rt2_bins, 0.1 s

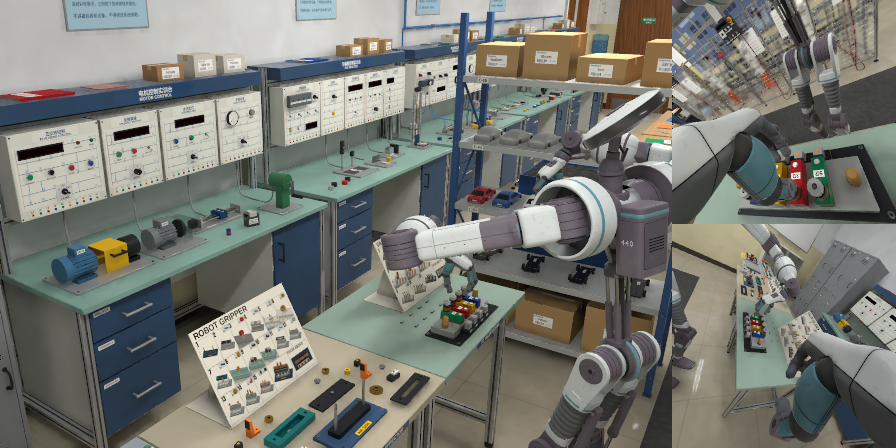R 597 -401 382, 0 0 -100, 17 99 0, 22, tips 24 29 133, 25 88 135, 9 54 92. L 486 165 146, -1 1 -100, 70 72 0, 37, tips 21 -29 153, 33 -86 154, 9 -87 155. Base. Camera -1105 1653 1169, 81 -49 -34, -52 -86 0

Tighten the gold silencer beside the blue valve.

0 128 128 128 128 128 128 208 128 128 128 128 128 128 128 128 128 136 108 128 127 128 136 176 128 128 128 128 128 128 128 128 128 128 128 128
